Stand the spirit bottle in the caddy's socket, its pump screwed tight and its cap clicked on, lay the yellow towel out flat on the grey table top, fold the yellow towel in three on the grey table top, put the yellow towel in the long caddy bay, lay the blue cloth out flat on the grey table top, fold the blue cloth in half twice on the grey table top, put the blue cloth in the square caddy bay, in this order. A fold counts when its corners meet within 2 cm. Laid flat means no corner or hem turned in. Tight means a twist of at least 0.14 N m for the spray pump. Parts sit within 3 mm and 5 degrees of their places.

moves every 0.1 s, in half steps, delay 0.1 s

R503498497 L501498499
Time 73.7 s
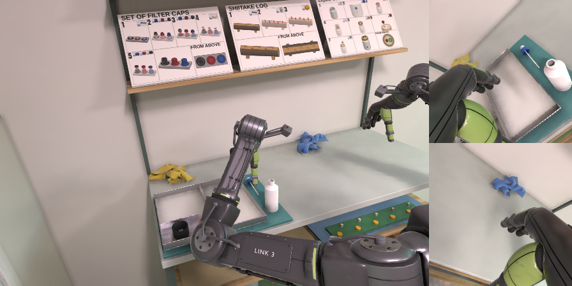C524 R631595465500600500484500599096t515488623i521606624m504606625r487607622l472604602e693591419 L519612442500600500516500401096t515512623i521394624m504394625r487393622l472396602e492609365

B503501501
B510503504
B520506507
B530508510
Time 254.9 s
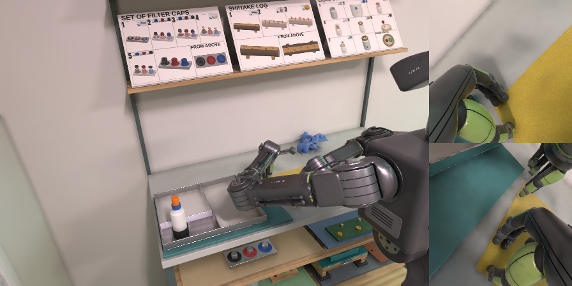C524 R564668477500600500454500589030t515524624i524569625m506570626r490541567l478539560e646615488 L547668522500600500512500401030t515475624i524431626m506430625r490460566l479461560e514622429

R503506500m500499500 L503504497t500497500i500503500m500503500
R501504501t500510498i500495499m500495498r500500498l500500498 L504506496t501490498i500505499m500504499r500500498l500500499
R501504504t502521494i499490497m500490496r500500497l501500497 L504506493t502479494i499511497m500509497r500500497l501500497
R501504507t503530489i498485495m499485494r500500497 L504506490t503469488i498516495m499514495r500500497
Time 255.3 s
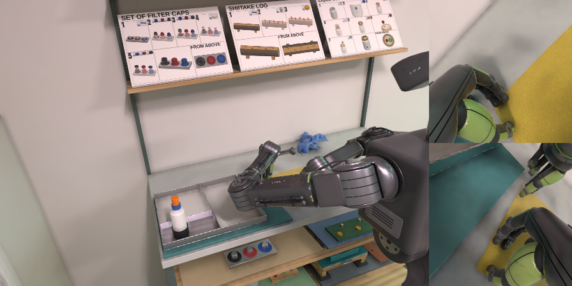C524 R564668477500600500454500589027t515526624i524568625m506568625r490541566l478539560e646615488 L547668522500600501512501401025t515473624i524433625m506433625r490460566l479461560e514622429

R501502507t503525489i498485495m499487495r500500497l501501497 L503504492t503470487i498515495m499513495r500500497l501500497
R500500506t501515494i499490498r500500497 L504500490t502482492i499510497m499509497r500500497l500500497
R500500506t501512495i499490498m500493498r500500497l500500498 L506500489t501491497m500504499r500500497
R500502506t501513494i499490497m500492498r500500497l500500498 L506500489t498515508i501497503m501496505r500500504l500500504
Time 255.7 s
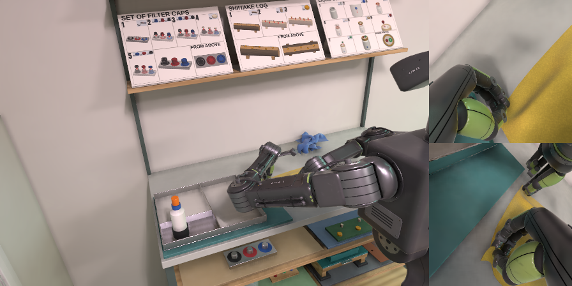C524 R564669479500600500454500589000t517546618i523558623m505557621r490540562l479540556e646615488 L547669520500600500512500401000t517450617i523443623m505445620r490460562l479461556e514622428

R501504507t501515493i499488496m500491497l500500498 L504502490t498512507i501498503m501497505
R500504508t501517493i498488496m500490497r500501497l500501498 L503502492t499508505i501500502m501499503
R500502508t501517492i498487496l500501498 L504504490t500499502i500503501m500503501
Rt501518492m499490496r500501498l500501498 L504506493t500497501i500505500m500504500
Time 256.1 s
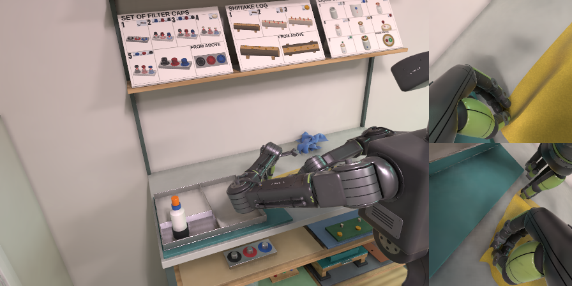C524 R563669480500600500454500589000t518546619i523557623m506555622r490541559l479540553e646615489 L548668519500600501512501401002t515459624i524442625m506443625r490460566l479461560e513622427

Rt501519491i498486495m499489495r500501498 Lt500496500i500506500m500505500
Ri497486495l500501499 Lt500496500i500506500m500505500
Rt501520490i497485494r500501499 Lt500496500i500506499m500505500
Rt501521489m500490495r499501499 Li500506499m500506500
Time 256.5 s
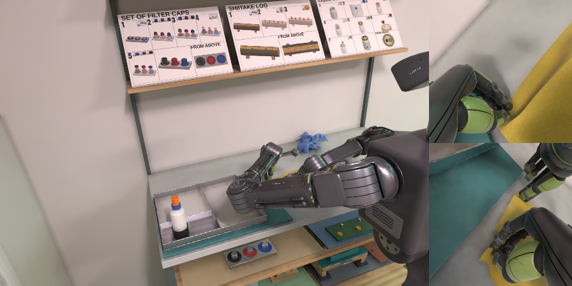C524 R563669481500600500454499589000t518546620i524557624m505552623r490542556l478541551e646614489 L548668518500600501512501401000t515457625i524448626m506448626r490460566l479461560e513622427

Lt502486495i497509497m499508497r500500499l500500499
Ri497484494 Lt503472488i495515494m498513493r500500497l500500497
Rr500501500 Lt505461480i493518491m498517489
Rt500522489 Lr500500497l501500497
